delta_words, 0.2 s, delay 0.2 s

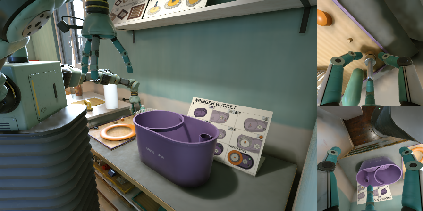R -162 52 524, 0 100 0, -2 0 100, 142, tips 0 -82 147, 71 41 147, -71 41 147. L -202 492 1405, 0 100 0, -51 0 86, 44, tips 0 30 147, 26 -15 147, -26 -15 147. Base. Camera 1332, 0 29 96, 100 1 0

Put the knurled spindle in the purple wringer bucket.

R right 0 tipaway 0 L right 2 down 1 close 12t500495500i495503500m505503500 B500500500
